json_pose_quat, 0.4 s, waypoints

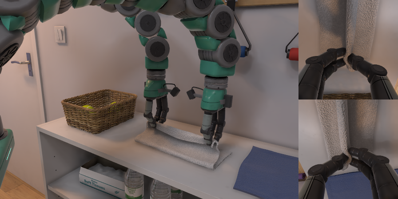R 701 -166 920, 0 0 -100, 87 49 0, 0, tips 0 -7 146, 12 8 146, -12 7 146. L 604 1 920, 0 0 -100, -88 -48 0, 0, tips 0 5 146, 12 -10 146, -12 -10 146. Camera 317 -651 1200, 36 89 -27, 93 -37 1
{"right": {"position": [0.701, -0.166, 0.920], "rotation": [0.001, -0.507, -0.862, 0.001], "gripper": 0.000, "thumb": [0.000, -0.007, 0.146], "index": [0.012, 0.008, 0.146], "middle": [-0.012, 0.007, 0.146]}, "left": {"position": [0.604, 0.001, 0.920], "rotation": [0.001, 0.861, -0.509, -0.001], "gripper": 0.000, "thumb": [0.000, 0.005, 0.146], "index": [0.012, -0.010, 0.146], "middle": [-0.012, -0.010, 0.146]}}

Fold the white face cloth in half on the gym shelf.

{"right": {"position": [0.713, -0.160, 0.897], "rotation": [0.001, -0.508, -0.862, 0.000], "thumb": [0.000, 0.027, 0.123], "index": [0.012, -0.017, 0.132], "middle": [-0.012, -0.018, 0.132]}, "left": {"position": [0.615, 0.009, 0.897], "rotation": [0.000, 0.860, -0.510, 0.000], "thumb": [0.000, -0.029, 0.121], "index": [0.012, 0.016, 0.132], "middle": [-0.012, 0.016, 0.132]}}
